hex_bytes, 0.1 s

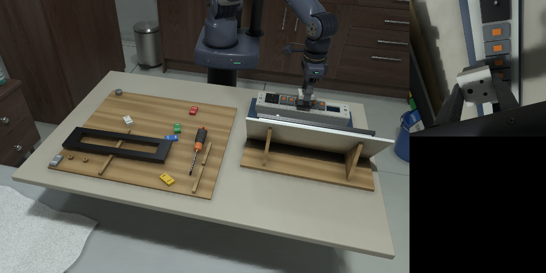R 336 592 926, 0 100 -1, 9 1 100, 43. Base. Camera 715, 0 64 76, 100 0 0

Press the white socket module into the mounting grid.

6C885480E8077F587EB34800800800
